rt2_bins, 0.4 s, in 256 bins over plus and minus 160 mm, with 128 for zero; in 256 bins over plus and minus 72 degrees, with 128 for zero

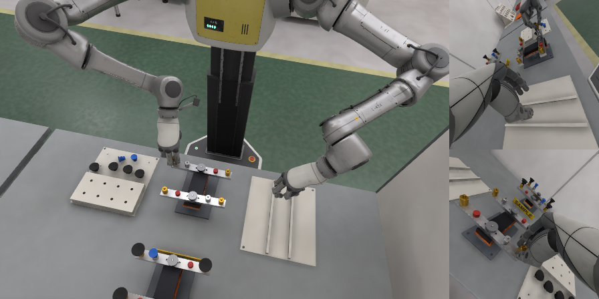R 493 -89 121, 2 0 -100, 98 20 2, 9, tips 16 37 134, 25 62 135, 6 63 135, -11 47 60. L 540 295 134, 0 0 -100, -37 93 0, 40, tips 14 -23 134, 26 -79 135, 7 -79 135, -11 -43 71. Base. Camera 968 138 860, -59 -8 -80, -20 98 5

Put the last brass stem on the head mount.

0 129 128 124 128 128 128 255 128 128 128 128 128 128 128 128 128 128 128 128 128 128 128 128 128 128 158 128 128 128 128 128 128 128 128 128 128 128 128 128 128 128
